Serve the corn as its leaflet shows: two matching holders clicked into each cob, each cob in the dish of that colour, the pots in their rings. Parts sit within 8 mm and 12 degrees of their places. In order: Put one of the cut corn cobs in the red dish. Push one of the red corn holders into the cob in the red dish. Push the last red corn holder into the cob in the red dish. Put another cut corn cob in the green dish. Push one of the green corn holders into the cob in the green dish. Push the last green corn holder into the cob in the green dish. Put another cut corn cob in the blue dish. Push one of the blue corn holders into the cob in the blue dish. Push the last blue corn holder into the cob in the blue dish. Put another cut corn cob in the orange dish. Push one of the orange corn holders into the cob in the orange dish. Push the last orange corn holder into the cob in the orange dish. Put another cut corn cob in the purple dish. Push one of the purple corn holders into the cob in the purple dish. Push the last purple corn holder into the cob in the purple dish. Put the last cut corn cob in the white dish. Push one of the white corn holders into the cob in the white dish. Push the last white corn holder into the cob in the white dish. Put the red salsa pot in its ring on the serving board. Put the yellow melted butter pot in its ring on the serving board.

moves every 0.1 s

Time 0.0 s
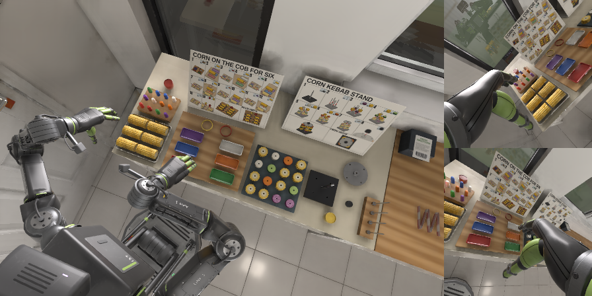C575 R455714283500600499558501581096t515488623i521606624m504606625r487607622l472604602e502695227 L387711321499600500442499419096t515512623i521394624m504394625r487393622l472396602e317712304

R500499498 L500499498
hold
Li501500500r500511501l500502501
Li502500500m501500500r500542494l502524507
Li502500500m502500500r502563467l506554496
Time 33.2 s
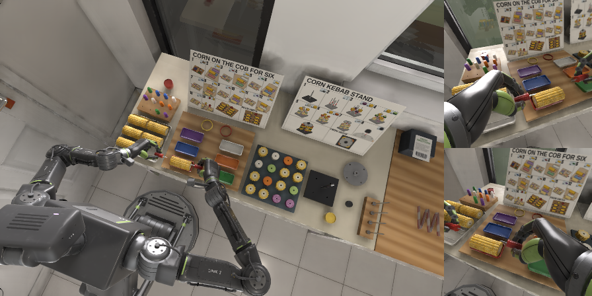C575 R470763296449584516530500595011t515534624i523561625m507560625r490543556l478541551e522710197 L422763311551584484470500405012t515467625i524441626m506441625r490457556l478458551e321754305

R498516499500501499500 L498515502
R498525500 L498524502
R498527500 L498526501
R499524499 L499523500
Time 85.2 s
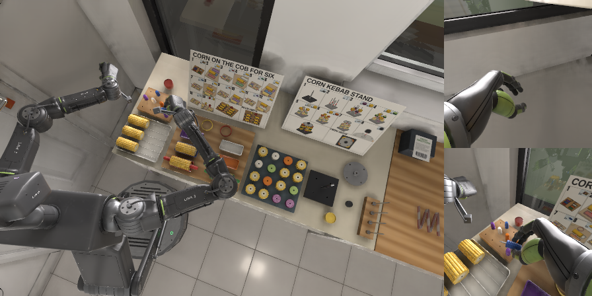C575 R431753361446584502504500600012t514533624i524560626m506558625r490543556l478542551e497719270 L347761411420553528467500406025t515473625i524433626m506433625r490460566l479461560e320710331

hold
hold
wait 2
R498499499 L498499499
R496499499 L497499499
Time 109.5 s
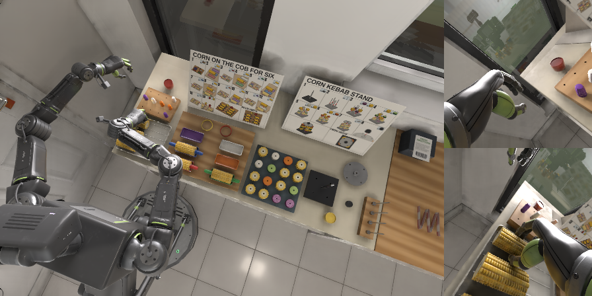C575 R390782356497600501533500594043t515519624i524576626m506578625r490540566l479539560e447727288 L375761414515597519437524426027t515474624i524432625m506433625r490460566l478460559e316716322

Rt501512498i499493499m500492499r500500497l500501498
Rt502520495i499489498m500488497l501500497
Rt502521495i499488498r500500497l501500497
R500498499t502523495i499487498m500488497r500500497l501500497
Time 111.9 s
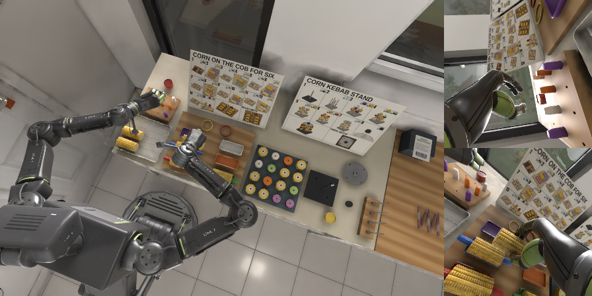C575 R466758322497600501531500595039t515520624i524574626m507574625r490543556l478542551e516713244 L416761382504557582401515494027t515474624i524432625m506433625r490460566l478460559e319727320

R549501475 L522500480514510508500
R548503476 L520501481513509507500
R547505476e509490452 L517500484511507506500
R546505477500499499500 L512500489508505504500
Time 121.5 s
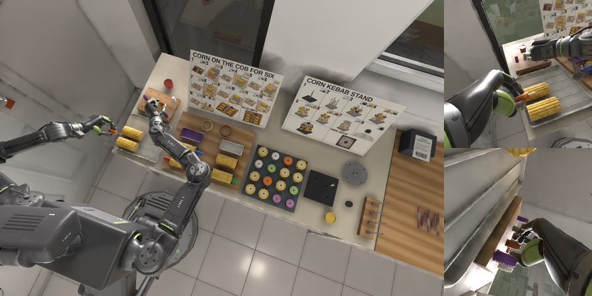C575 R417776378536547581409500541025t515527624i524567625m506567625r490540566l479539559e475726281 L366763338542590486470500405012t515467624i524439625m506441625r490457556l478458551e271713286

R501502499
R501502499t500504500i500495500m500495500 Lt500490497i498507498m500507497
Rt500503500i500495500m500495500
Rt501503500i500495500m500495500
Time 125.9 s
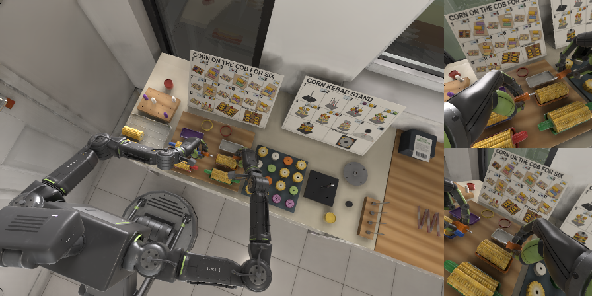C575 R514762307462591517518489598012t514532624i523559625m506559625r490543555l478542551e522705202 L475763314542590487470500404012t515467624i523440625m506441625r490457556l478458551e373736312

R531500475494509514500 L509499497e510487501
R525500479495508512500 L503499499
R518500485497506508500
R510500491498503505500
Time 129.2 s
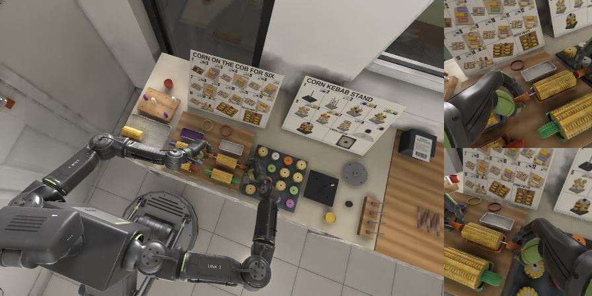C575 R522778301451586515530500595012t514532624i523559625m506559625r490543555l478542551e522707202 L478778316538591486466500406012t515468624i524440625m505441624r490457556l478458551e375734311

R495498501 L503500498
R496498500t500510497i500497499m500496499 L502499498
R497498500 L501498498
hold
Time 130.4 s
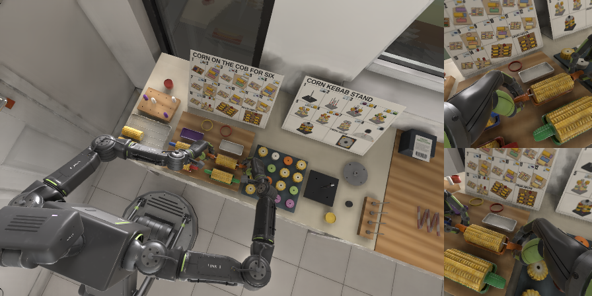C575 R520777302451586515529500596011t513533624i524558625m506560626r490543555l478542551e522707203 L480779316540591487466501406011t513467624i524441625m506441625r490457556l478458551e377735310

R492498502500499500500t505525490i498490497m499487494 L505498495500499500500t505474490i498511496m500514493
R492498502t506529488i498488496m499485493 L505498495t505473489i498512496
R492499503500499500500i498488495 L506498496t505472489i498513495m499515493
R490499503i498487495m500484492r500501500 L507498495499500499500
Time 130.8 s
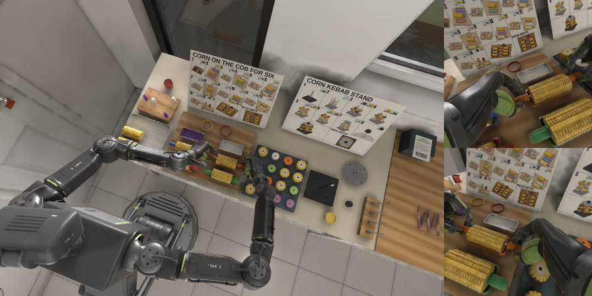C575 R519777302452586514529500596010t512534624i524557625m505559625r489543556l478542551e522707203 L482779315539591487468501405011t513467624i524442625m507441624r490457556l478458551e379735309

R488499504t506529487i498488495 L508498493
R486499505 L509499492
R484499505t507530487i497490496 L510498492t508471488i498511496
R485500504t506529488i497488495m498486493 L509498493t506470487i498512495m499513494
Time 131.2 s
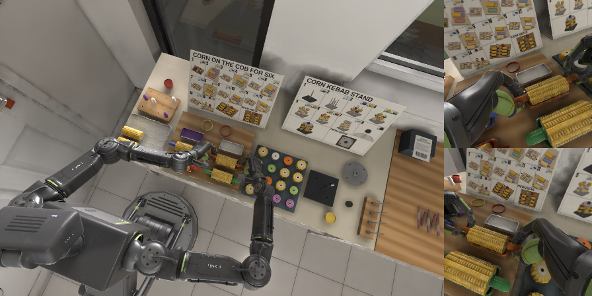C575 R518777303452586515529500596009t511533624i523556624m508559625r490543556l478542551e522707203 L484779315539591487469500405010t512468624i523443625m507442624r490457556l478458551e381735308

R485500504 L509498493
R488500503500498501500 L508499493
hold
hold
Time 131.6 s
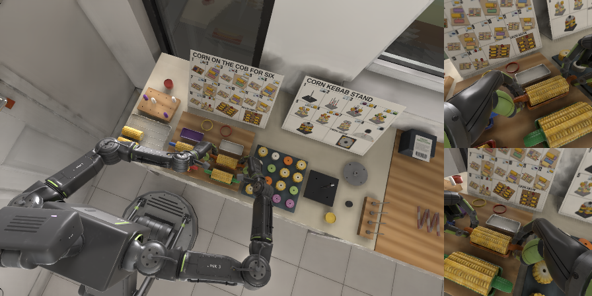C575 R517777303452586515529500596009t509533624i524555624m507559625r490543556l478542551e522707203 L485779315539591487469500405010t512468624i523443624m507442624r490457556l478458551e382734307

R493500501 L501499494
R497500500t506523492i498492497m499489495 L497499496t505477492i498509497m499510496e497499503
R499500500t502508498i499497499m500496499 L496499497t501492498i499503499m499504499
R499498499t499499500i500501500m500501500 L497497498t498501500i500499500m500499500
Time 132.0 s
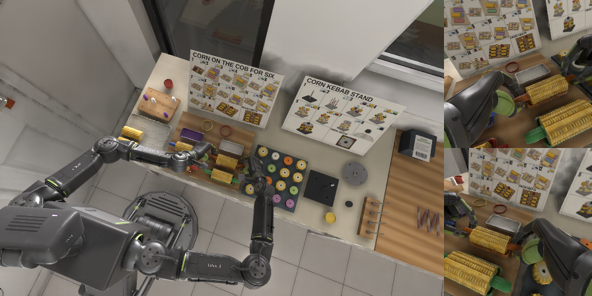C575 R517777303451586514528500596011t511532624i524556624m507559626r490543556l478542551e522708203 L484779314540591487468500405012t514468624i523441625m506441625r490457556l478458551e380734308

R499489499t499497500i500503500m500503500 L498489499t498503500i500498500m500497500
R499479499t499496500i500505500m500505500 L497478500t498500499i500501499m500500499
R498471500501499497500t502493500i500510501m500508500r500498504l501498504 L490470502501500501500t499501499i500499499m500499499e497476513
R497470500501498494500t504495500i500509501r500499503l500499503 L481468505501500502500t501505500i500493500m500493500r500501504l501502502e491471518
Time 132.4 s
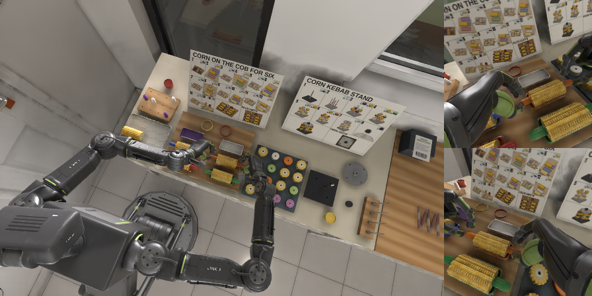C575 R517768303453587514527499596024t511526624i524563625m507566625r490542558l478541553e522706201 L481769315539591487468501405015t512470624i523441624m506440624r490457556l478458551e379729311

R495478501502496490500i500507501r500498507l501498506 L468474510501500503500t502507501i500490501m500490501l500501502e480479520
R494488502502494486500t503500500r500499504l500499503 L458483513502500505500i500492501r500503504l500502505e470488520
R494494502502493484500r500500504 L452489515502500506500t502504501i500494501m500495501r500501505e465491519
R494496502503492483500r500500502l500500502 L449491516502501506500t501504500i500495500m500496500r500501505e461491518
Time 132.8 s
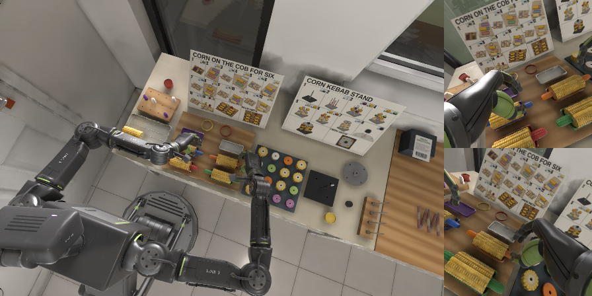C575 R516764304471595514517491598028t514525624i524568625m507569625r490541563l478539556e522704199 L463762320533594490468501405032t514477625i523430625m507430625r490460562l478461556e367722320

R494496501503492483500r500500502 L448494516502501506500t501503500i500496500r500500504l501500502e460493515
R493496501503493483500r500500502 L448496516502500506500t501503500i500496500m500496500e460493512
R493497501503493483500r500500502l501500502 L448498516502500506500r500500502l500500502e457492510
R494498501502492483500 L448500516502500506500t500503500i500497500m500497500l500500502
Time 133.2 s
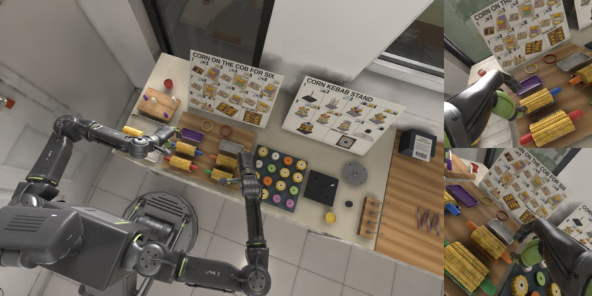C575 R515764304494598517502483599028t515525624i524568625m507569625r490541566l478539559e522704198 L440761326525597492467501406039t515480625i523426625m507426625r490460566l478461558e348719325

R494497501502492483500r500499501 L448499516502500506500
R493497501503493483500 L448499515502500506500t500503500i500497500m500497500
R494497501503493483500 L449499515502500506500i500498500m500498500e456491499
R494498501503493483500t501501500i500499500m499499500 L448500516502500507500t500503500i500497500m500497500e456490496
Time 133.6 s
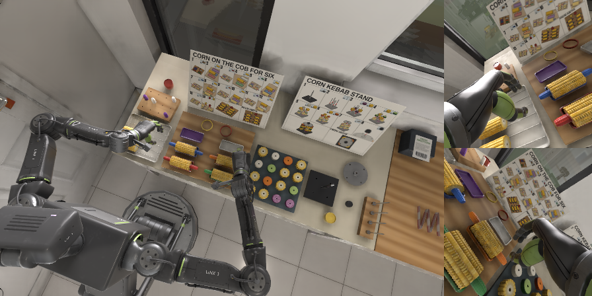C575 R514763305517596522486480597028t515525624i524568625m507569625r490540566l479539560e522704198 L417761332517599495467501406045t515483625i524423625m507423625r490460566l478461559e328717325

R494498501503493483500i500499500 L448503516502501507500e454490493
R494498501503492483500t500501500i500500499 L449506515502501506500t500503500i500498500m500498500
R494499501502492483500i500501500 L449508515502500506500
R494498501502493483500i500501500 L451508515502500505500t500502500i500498500m500498500
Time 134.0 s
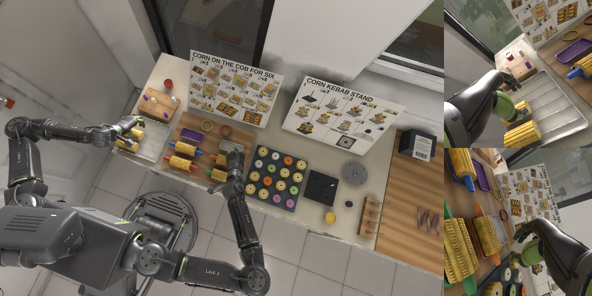C575 R512762306537588530470481593027t515526624i524568625m506568625r490540566l479539560e522705198 L395764339507600498466501406050t515486625i524421625m507420625r490460566l478461559e309714320

R494499501503493483500 L461507512501500504500
R495499501503493483500 L473505508501500503500
R495499500502493483500 L483503504
R496499500503492483500t500501500m500499500 L490501502500500502500
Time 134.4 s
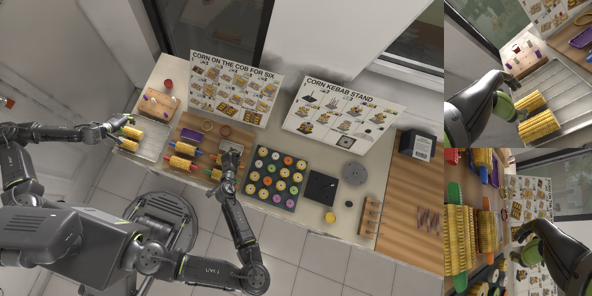C575 R511762307552576538458485589027t515526624i524568625m506568625r490540566l479539560e522706199 L385766341504600499466501406052t515487625i524419625m507419625r490460566l478461559e298713314

R495499500503492483500t501500500i500499500m501500500
R495499501503493483500t501500500 L499499500
R495499501503493483500t500499500
R496500500502493484500
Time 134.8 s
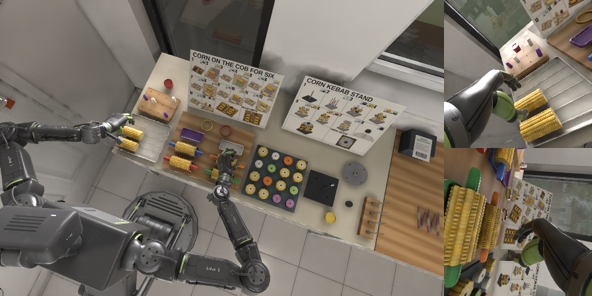C575 R510761308566557549444494582026t515526624i524567625m507568625r490540566l479539560e522707199 L384766342503600499466500406053t515487625i524419625m507419625r490460566l478461559e297713314

R497500500502494487500m499500500
R497499500501496491500
R498499499501498494500t500501500
hold
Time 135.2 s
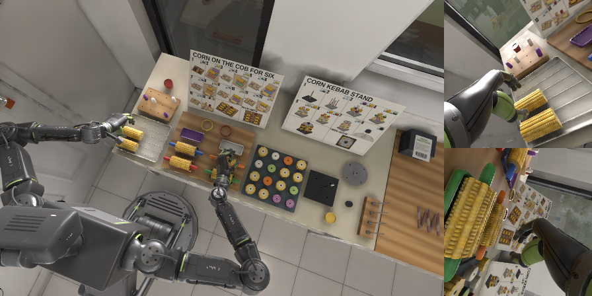C575 R509761308570547554439499579026t515526624i524567625m506568625r490540566l479539560e522708200 L384766342503600499466500406053t515487625i524419625m507419625r490460566l478461559e298713314

R500499499500499499500
hold
hold
R499499500
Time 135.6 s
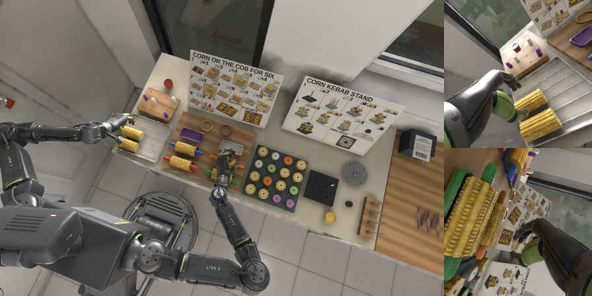C575 R509761308569547554438500579026t515527624i524567625m506568625r490540566l479539560e522708199 L384766342503600499466500406053t515487625i524419625m507419625r490460566l478461559e298713314

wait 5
R500499499
hold
hold
hold
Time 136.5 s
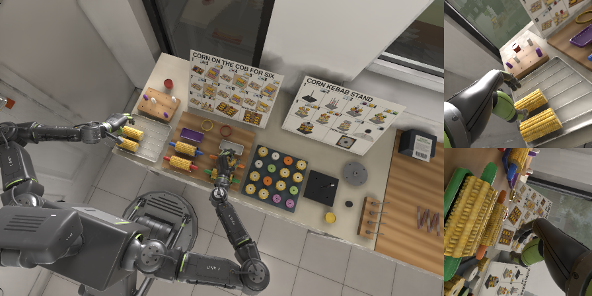C575 R510761308569547554438500579026t515527624i524567625m506568625r490540566l479539560e522708200 L384766342503600499466500406053t515487625i524419625m507419625r490460566l478461559e298713314

L499510499
L498521499e501506499
R499499499 L498525499
L499523499501500499500
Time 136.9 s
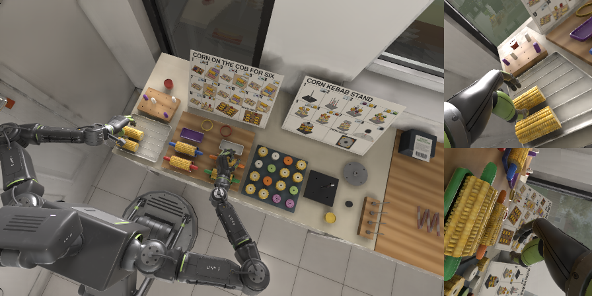C575 R510761308569547554438500579026t515527624i524567625m506568625r490540566l479539560e522708200 L383774342503600499466500406053t515487625i524419625m507419625r490460566l478461559e298715314

L500520499
L499515499
L499510499
L499506499t500495500i500505500m500505500
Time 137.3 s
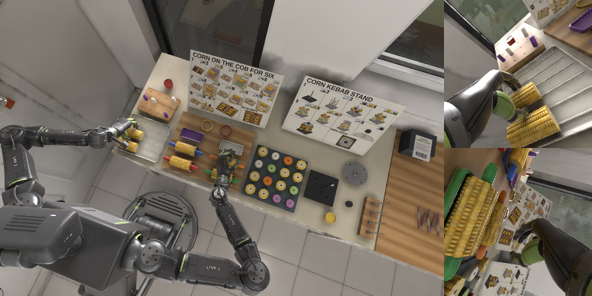C575 R510761308569547554438500579026t515527624i524567625m506568625r490540566l479539560e522708200 L383781342503600499466500406051t515485625i524419625m507419625r490460566l478461559e298719313

L499503499t500495500
L499502499t500495500i500505500m500505500
Lt500496500i500499500m499500500
Lt500501500i500500501m500501500
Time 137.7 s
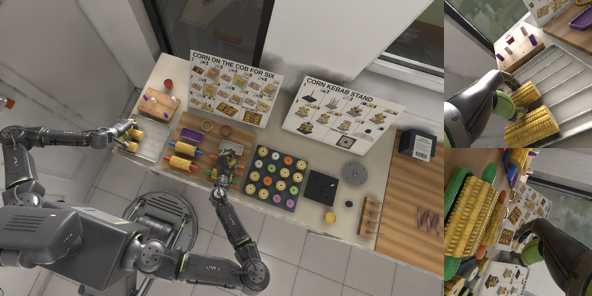C575 R510761308569547554438500579026t515527624i524567625m506568625r490540566l479539560e522708200 L383782341503600499466500406043t515480625i524422626m506422625r490460566l478461559e298720313

Lt501493499i500504500m500505499r500500499l500500499
Lt501484497i499510499m500509498r500500497l500500497
Lt502477494i499512498m499512497l501500497
Lr500500497
L499497500t502477494i499513498m500513497r500500497l501499498
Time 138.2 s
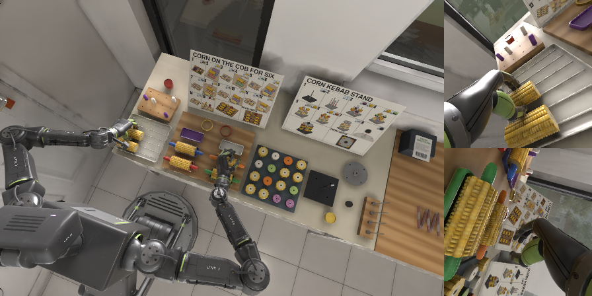C575 R510761308569547554438500579026t515527624i524567625m506568625r490540566l479539560e522708200 L383782341503600499466500406039t515478624i524424626m506424625r490460563l479461556e298720313

L499490500t502478494r500500497l501499498
L500480500r500500497l500500498
L502470499r500500497l500500498
L506463498e504483506
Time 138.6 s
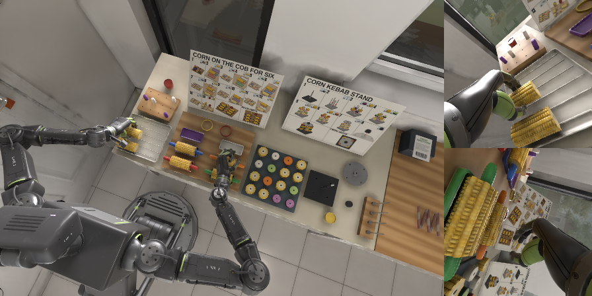C575 R510761308569547554438500579026t515527624i524567625m506568625r490540566l479539560e522708200 L384775342504600499466501406039t515479624i524425626m507425625r490460560l479460554e298717314

L517468498r500499497l500499498e517485512
L531477497500499500500
L543487497
L550493496500499500500r499499499l500499499
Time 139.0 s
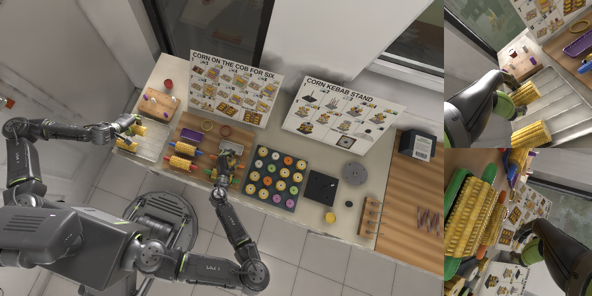C575 R509761308569547554438500579026t515527624i524567625m506568625r490540566l479539560e522708200 L393765341504600499467500406039t515479624i524425626m507425625r491459557l479459552e310714320

L553496496500499500500
L552496495e556500511
L552496495500499500500r500499499e556498507
L552496495e555501502
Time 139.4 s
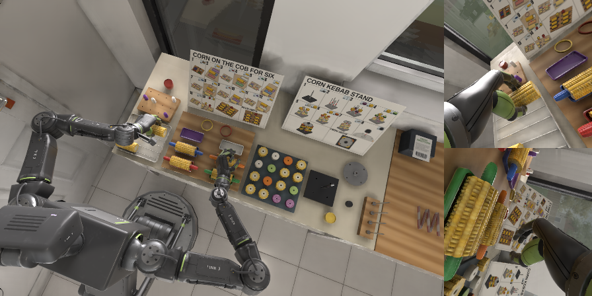C575 R510761308569547554438500579026t515527624i524567625m506568625r490540566l479539560e522708199 L419764341503600499468500405039t515479624i524425626m507425625r490458556l478458551e334714326

L552496496501499499500e553500498
L552496496501499499500e554499494
L551496496e553499490
L549496496500499499500e550498487
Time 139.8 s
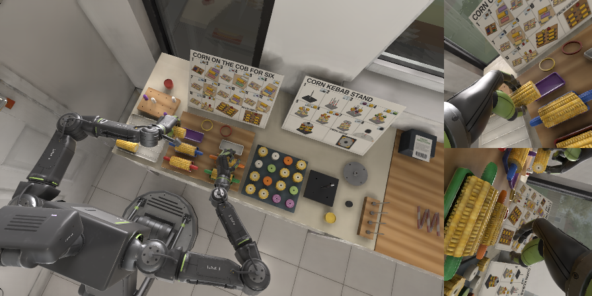C575 R510761308569547554438500579026t515527624i524567625m506568625r490540566l479539560e522708200 L443763340503600499470500405039t515479624i524425626m507425625r490458556l478458551e357714324

L539496496e541498487
L528497497e530499489
L516497499e518498493
L507498500
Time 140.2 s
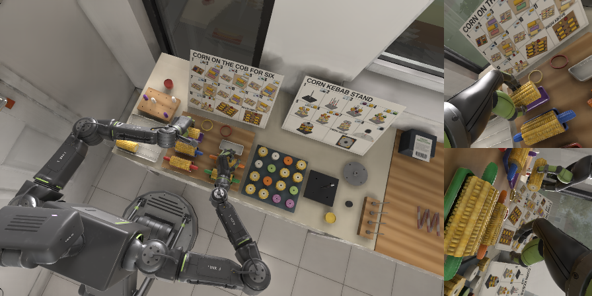C575 R510761308569547554438500579026t515527624i524567625m506568625r490540566l479539560e522708200 L457762339503600499470500404039t515479624i524425626m507425625r490458556l478458551e371713320

L502498500
hold
hold
hold
hold
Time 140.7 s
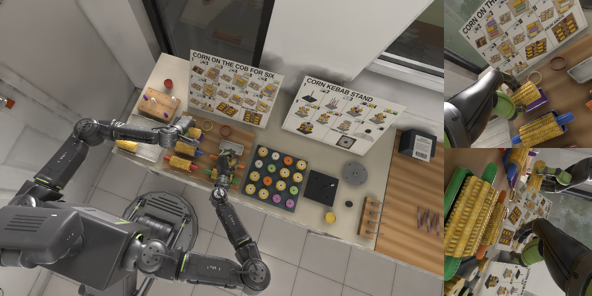C575 R510761308569547554438500579026t515527624i524567625m506568625r490540566l479539560e522707200 L457762339504600499470500404039t515479624i524425626m507425625r490458556l478458551e371713320

L498510503501499500500
L498521505
L499525503
L499523501500500500500
